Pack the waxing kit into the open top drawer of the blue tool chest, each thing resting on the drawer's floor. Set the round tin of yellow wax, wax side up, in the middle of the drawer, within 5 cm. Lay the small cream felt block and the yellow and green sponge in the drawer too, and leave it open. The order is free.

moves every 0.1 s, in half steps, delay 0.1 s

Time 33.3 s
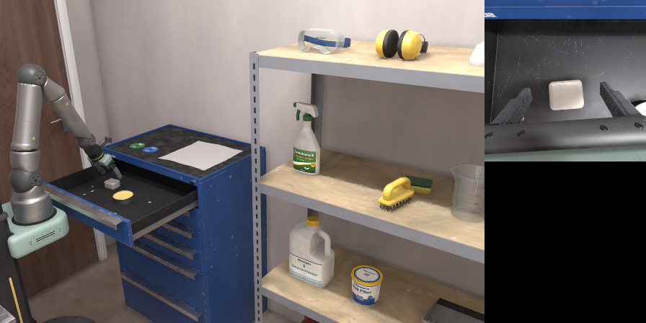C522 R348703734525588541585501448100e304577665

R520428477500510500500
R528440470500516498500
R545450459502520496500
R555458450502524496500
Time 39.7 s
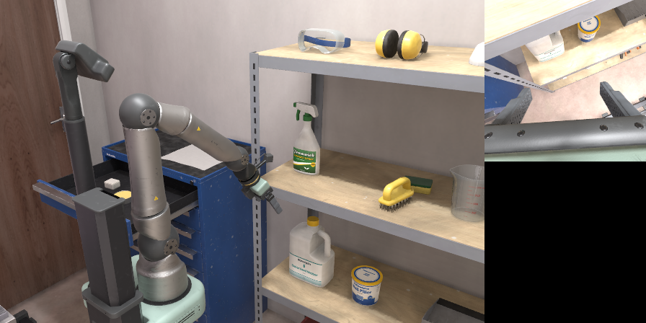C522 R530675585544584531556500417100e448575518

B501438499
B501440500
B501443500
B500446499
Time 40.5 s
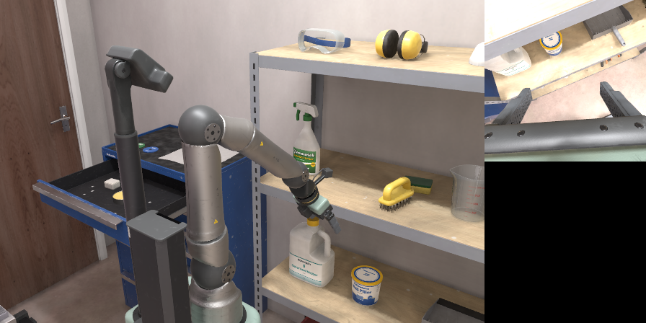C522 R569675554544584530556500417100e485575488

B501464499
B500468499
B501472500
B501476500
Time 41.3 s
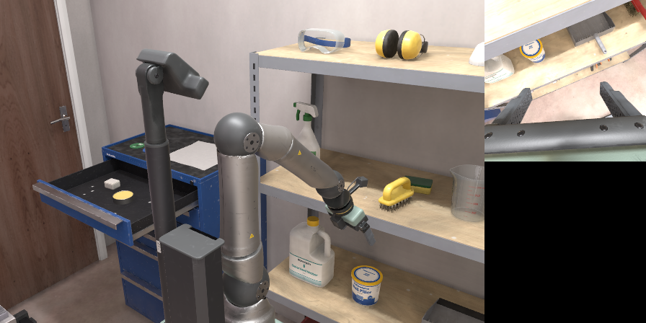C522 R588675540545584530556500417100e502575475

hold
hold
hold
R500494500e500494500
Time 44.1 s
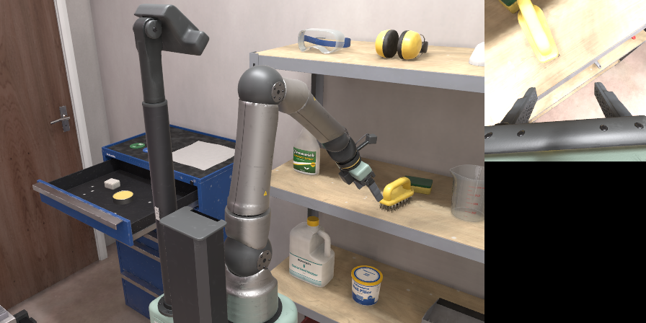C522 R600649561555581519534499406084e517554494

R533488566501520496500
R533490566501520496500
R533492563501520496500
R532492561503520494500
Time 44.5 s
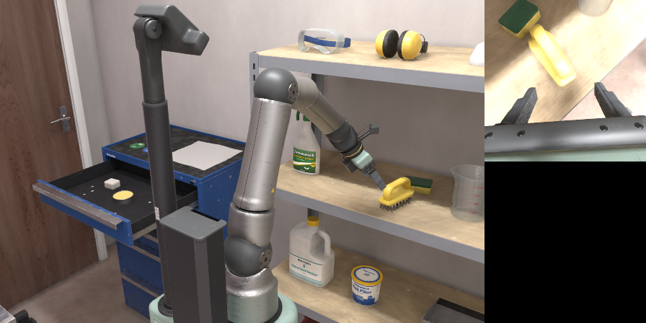C522 R608647575560579511519499402084e525559507

R533490563502520493500
R531492564500518494500
R531494564501518496500
R533496563503520494500
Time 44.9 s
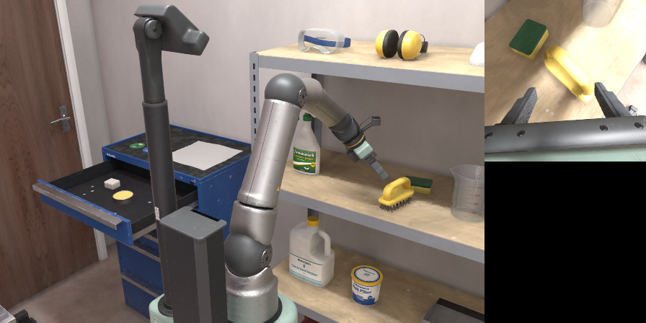C522 R614646587563577503506499400084e530564517

R534498561500520494500
R537504559500518494500
R540512553500518494500
R542520549500518494500
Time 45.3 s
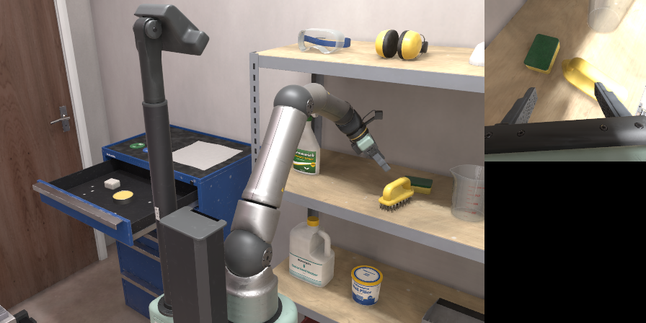C522 R623646602566575492489500401084e538579536

R546526547500516494500
R549530545500516494500
R546534542500516494500
R533530534500512497500
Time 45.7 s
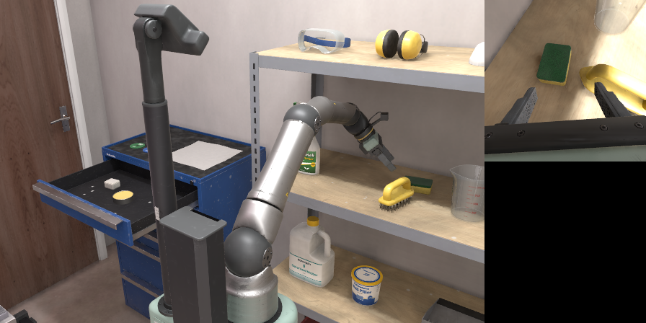C522 R633652612567572483475500403084e546598549

R524518524500508497500
R514506512500504497500
hold
hold
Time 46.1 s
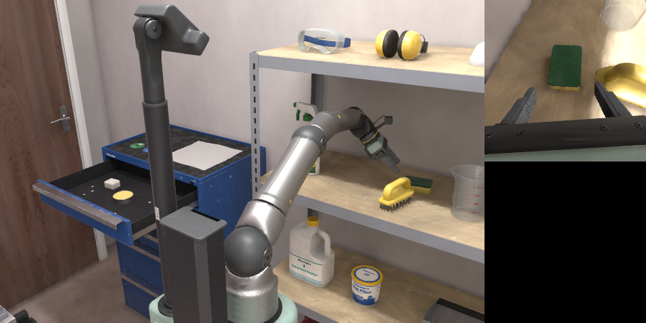C522 R638655616567571479470500405084e549608554

hold
R501506501499502499496
R504512501500504497500
R507520502499506496496
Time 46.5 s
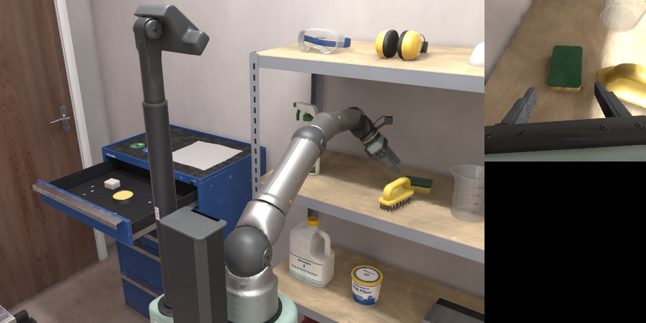C522 R638656616567571478469500405080e549609554

R510522502499506496500
R511524503499506496496
R511524500499508493500
R511524497497506494500
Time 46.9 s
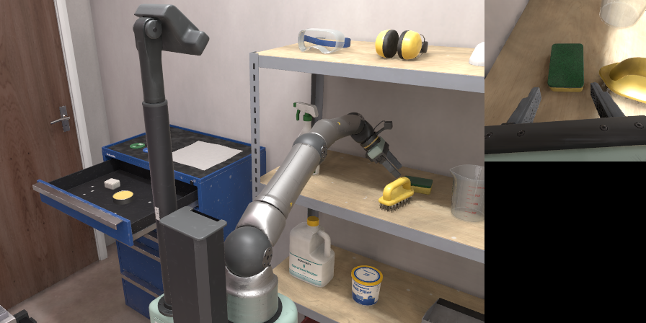C522 R640661616568568474464500407073e550618557

R513522499499504496500
R517520495
R518522493
R518518493
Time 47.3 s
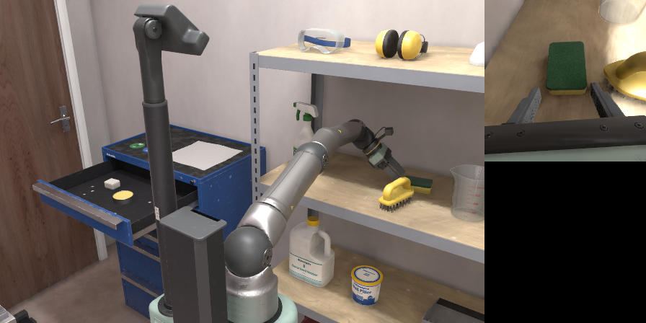C522 R643666615569566471462500408073e552623558

R518518493
R516514493
R510510496
R504506499
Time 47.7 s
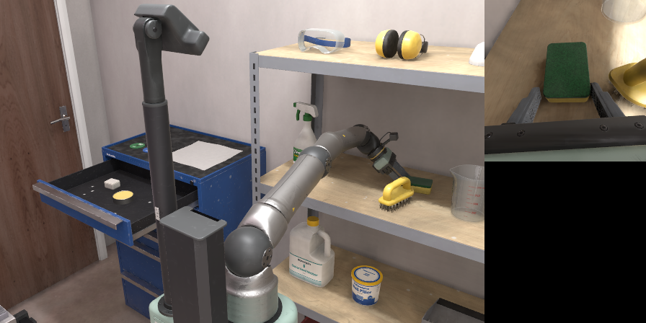C522 R647669614569566471462500408073e554625557

hold
hold
hold
R504500499500500500496
R506500497500500500493
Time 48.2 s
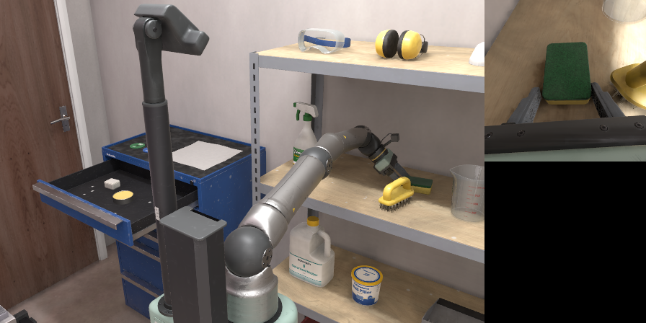C522 R647670614569566472462500408073e554626557

R506502497
R506502497
R504502499
hold
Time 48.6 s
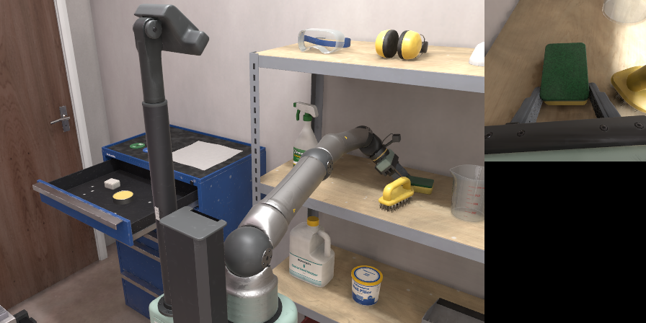C522 R648670613569566471462500408066e555626557

hold
R500500500500500500493
hold
R500500500500500500493
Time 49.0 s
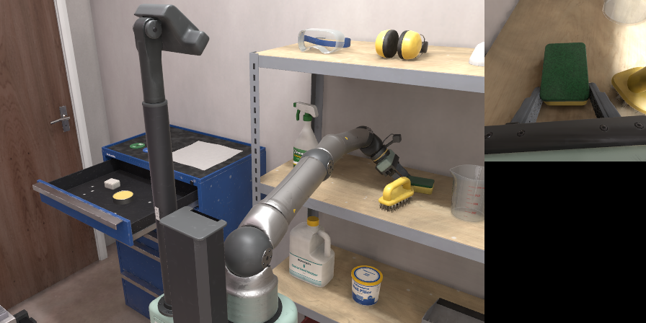C522 R648670613569566471462500408059e555627557

hold
R500500500500500500493
hold
R500500500500500500493
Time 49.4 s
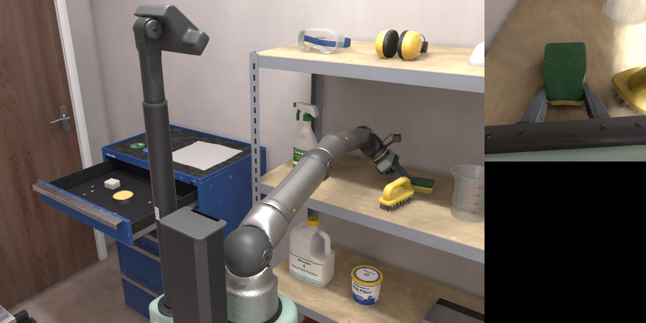C522 R648670613569566471462500408048e555627557

hold
R500500500500500500496
hold
hold
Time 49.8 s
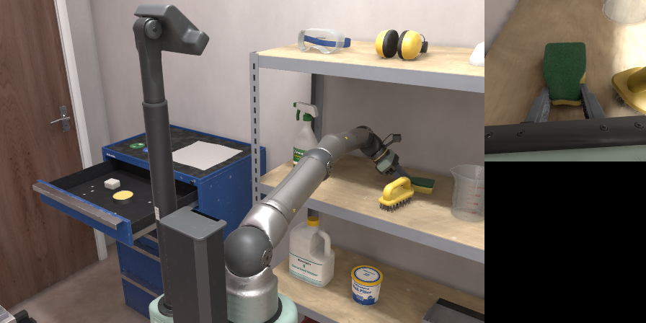C522 R648670613570566471462500408041e555626557

hold
R497486500
R493466501
R486444500
R480432500499498501500
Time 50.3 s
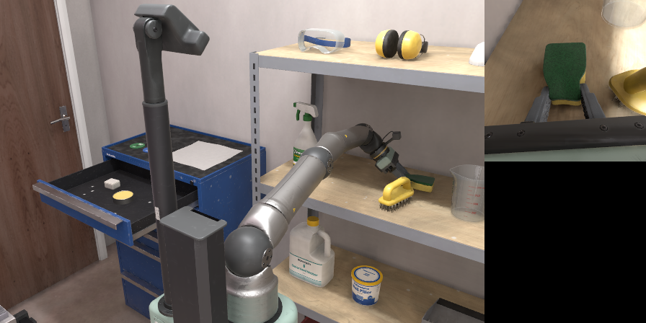C522 R647665613570566471462500408041e554623557

R476430495
R475436491500496500500
R469442485500490500500
R461448477500482500500e461380451
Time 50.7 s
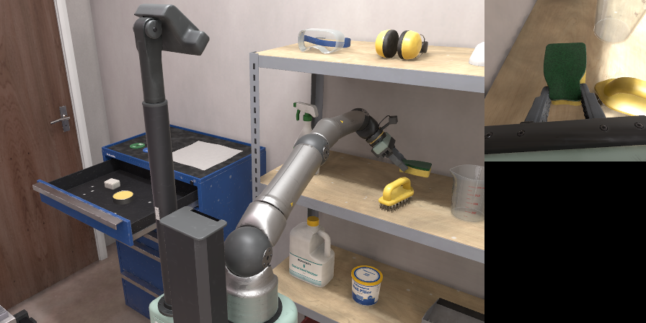C522 R643652612570566473464500407041e550612555

R452456471500478500500
R445464467500478500500
R438476465500478500500
R436486465499476501500
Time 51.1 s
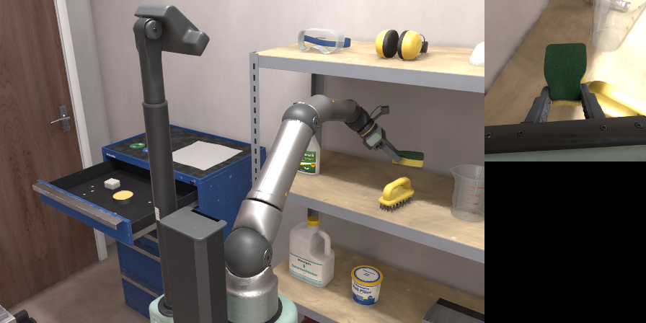C522 R633642607574566484479500402041e540587543

R434496466499474501500
R433504471500472500500
R431508472501472501500
R430508471500472503500
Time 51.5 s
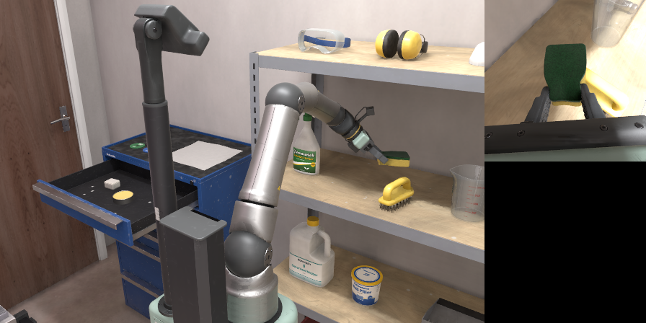C522 R616640599576565501502500400041e526567526

R428510472499474501500
R427510473499474501500
R428510475500472500500
R430508473500472500500
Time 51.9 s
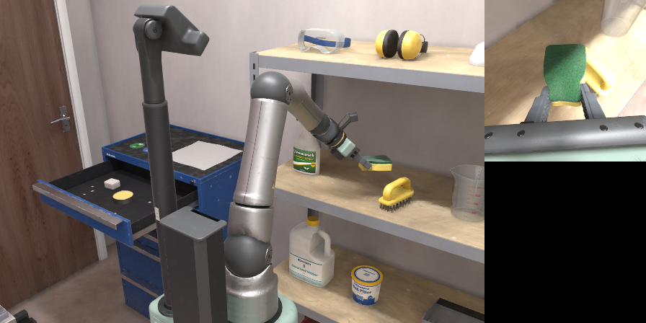C522 R600642594573566517523500403041e518559513

R428508472499472501500
R428508472499472501500
R427508473500472500500
R427510476500472500500
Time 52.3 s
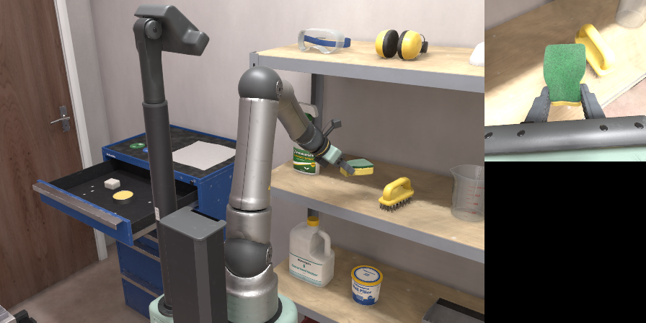C522 R586644589569566531541500409041e513556503

R427512479499472501500
R427514485499474501500
R427518493500474500500
R425520503500476500500
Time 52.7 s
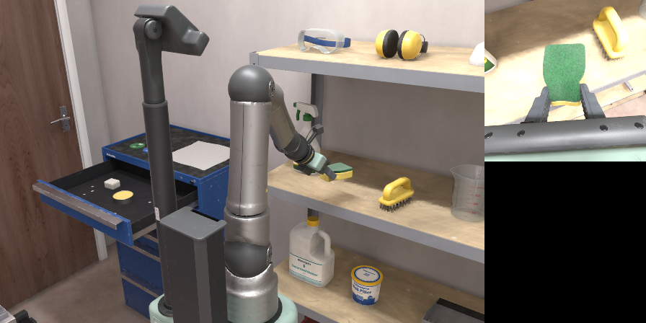C522 R567647585560566546561499421041e508553490

R425522509500476500500
R425522511500476503500
R425524514500476503500
R426524519500476500500
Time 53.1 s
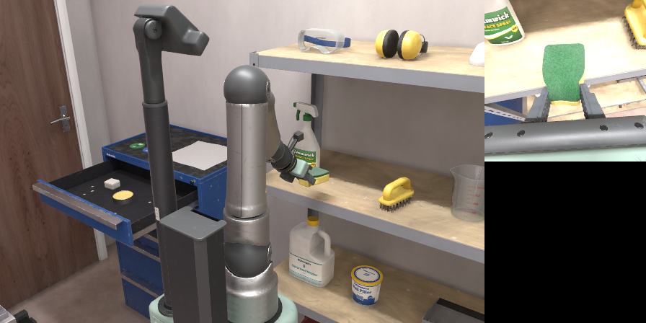C522 R553651587551566555573500432041e506553488

R423524521500476500500
R423522519500476500500
R425522514500476500500
R425522514500476500500
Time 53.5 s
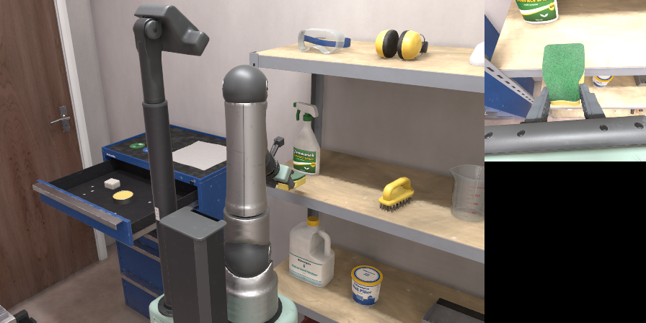C522 R536656592540566564585500447041e505553491

R425522514500476500500
R425522514500476500500
R422522514500474500500
R425522511500476500500
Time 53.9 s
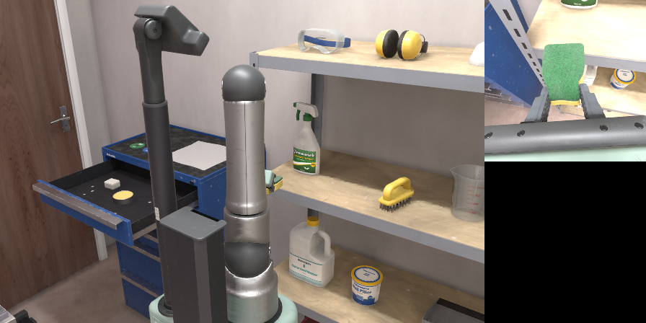C522 R516662596527566570594499465041e504554496

R439518509500482503500
R457512505500486503500
R479506501500492500500
hold
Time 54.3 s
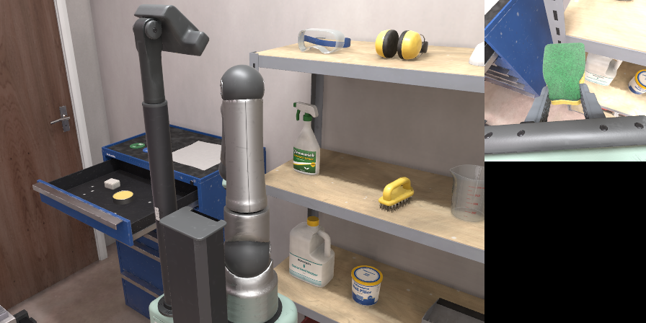C522 R504665597517566573598500478041e504555500

hold
R500500500
hold
B500504500
B500511500
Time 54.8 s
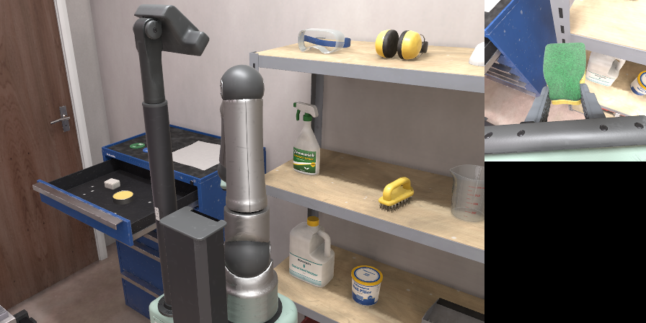C522 R504665598516566573598500478041e503555500

B500520500
B499528501
B499535501
B500542501
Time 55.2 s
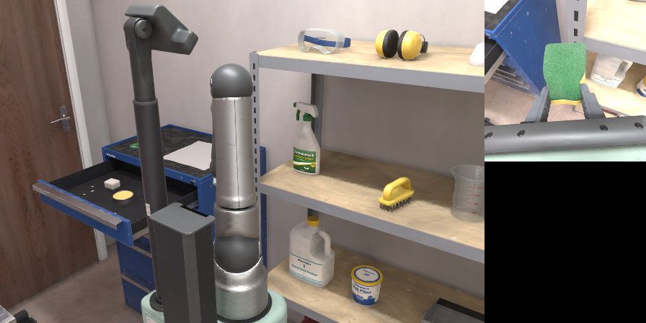C522 R496665603516566573598500478041e497555505

B499548500
B499553501
B500558501
B499562501
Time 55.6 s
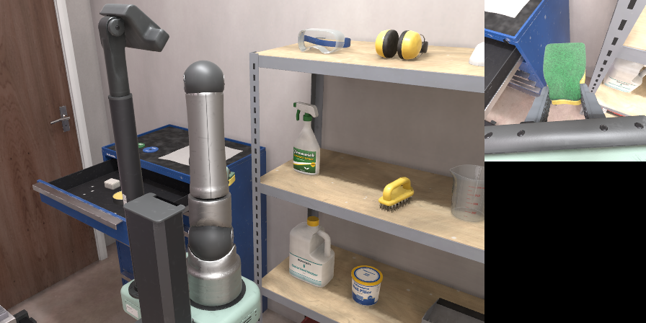C522 R476665619516566573598500479041e476555522

B498566501
B499568501
B500569501
B499569501
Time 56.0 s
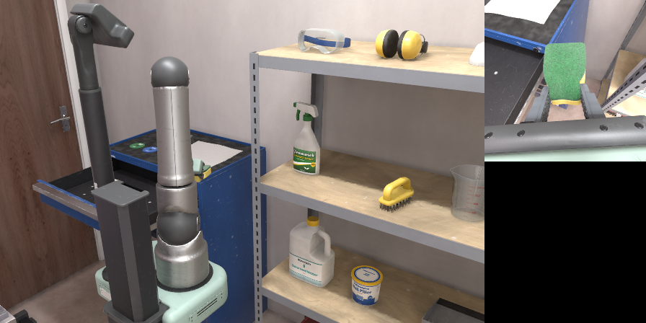C522 R452666638516566573598500479041e452555541

B499569501
B500567501
B499565501
B499562501
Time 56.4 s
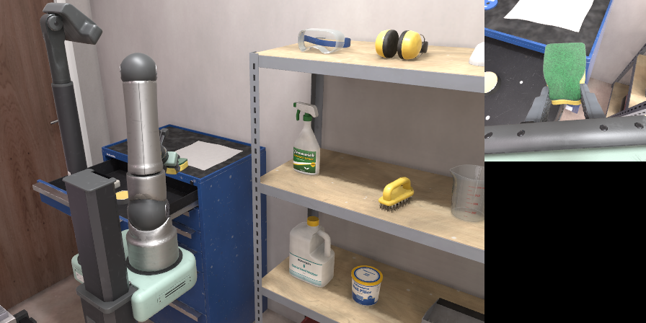C522 R428666657516566573598500479041e429555559

B500558501
B500552501
B500546501
B500540501
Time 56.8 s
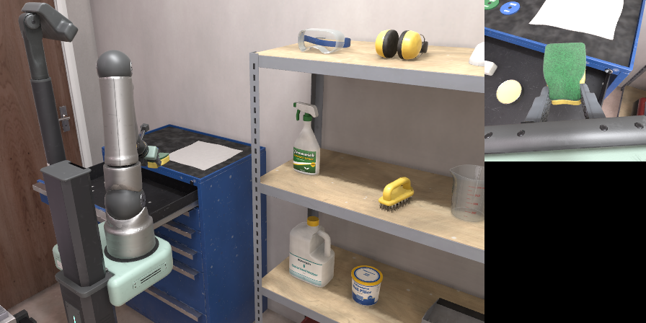C522 R411666670516566573598500479041e414555571

B499534500
B499527500
B500518500
B501510500
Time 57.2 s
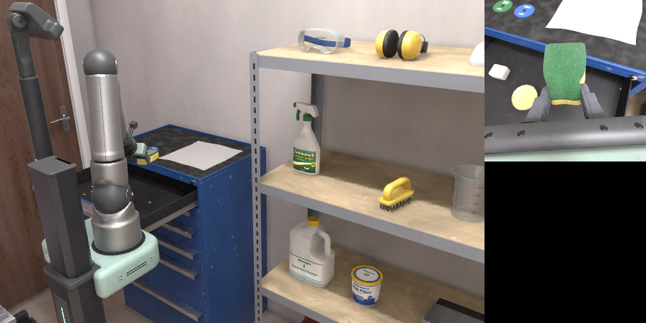C522 R399666678516566573598500479041e401555580

hold
hold
hold
hold
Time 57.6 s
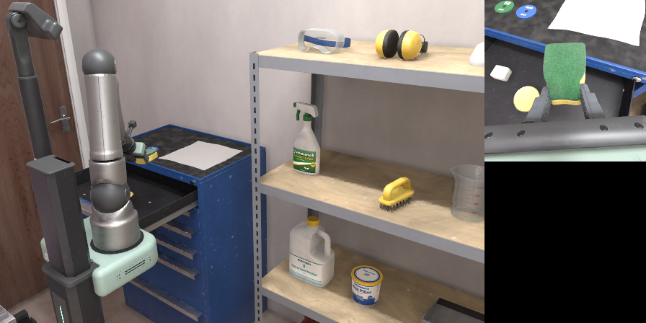C522 R399665679516566573598500479041e400555582

hold
hold
R501516501
R501534504
R501554507
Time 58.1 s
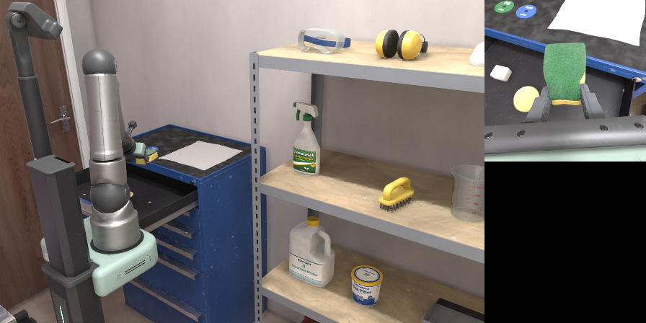C522 R399667679516566574598500479041e400555583

R503566509
R504574507
R507576507e530542590
R504574507e544550590
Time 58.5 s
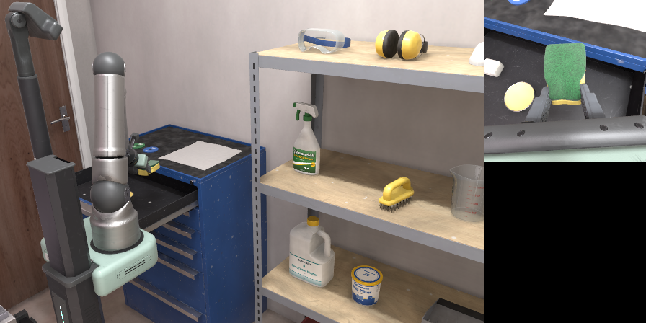C522 R400681681516566573598500479041e402561600

R504574507e555558588
R504574504e561568585
R505574506e565576581
R507574507e570584574
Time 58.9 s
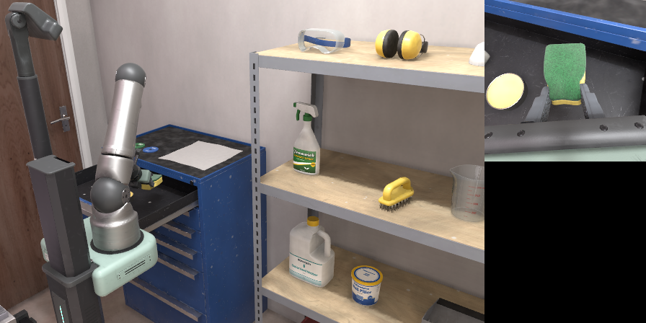C522 R401699683516566573598500479041e418578624

R504572507e567586563
R504558504e558576544
R503540503e547558527
R503520500
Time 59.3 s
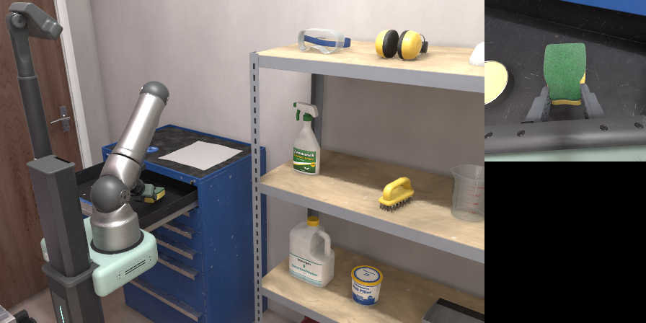C522 R402712684516566573598500479041e428591633

hold
hold
R500500500
hold
R499504501
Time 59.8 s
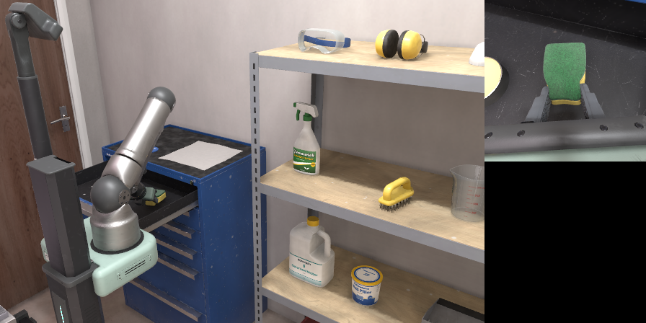C522 R402715684516566573598500479041e432595634

R499506501
R499508501
R500508500
R500508500
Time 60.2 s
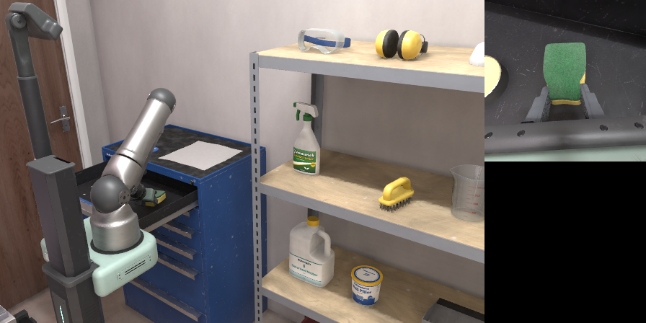C522 R402717684515566573598500480041e432597635

R500508500
R500508500
R500506500
R499504501
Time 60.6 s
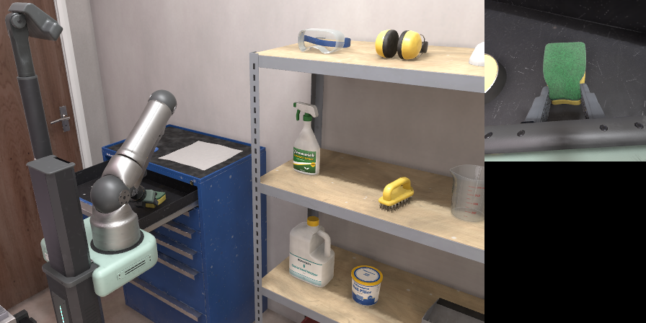C522 R402718684516566573598500479041e432599636

hold
hold
hold
R500500500500500500540
R500500500500500500540
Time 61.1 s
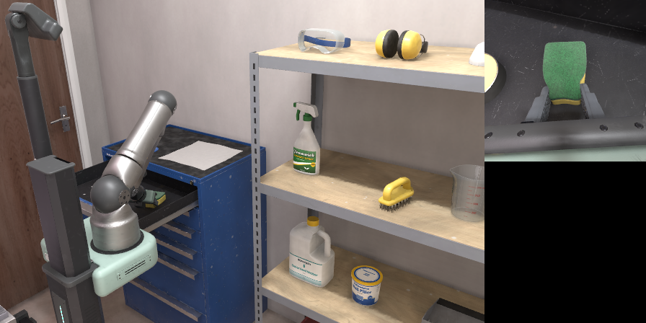C522 R402718685516566573598500479047e432599637

R500500500500500500526
hold
hold
hold
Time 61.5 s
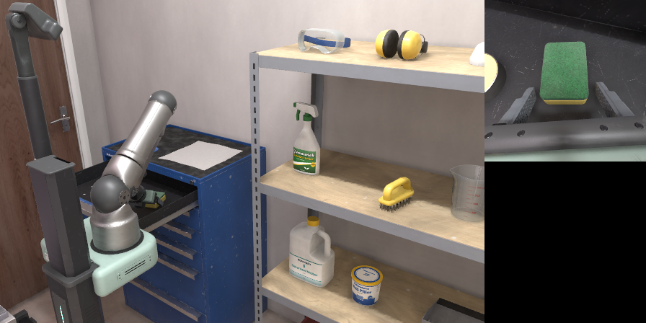C522 R402718685516566573598500479088e432599637

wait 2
R500484497
R499466496
R499446496
R499432496
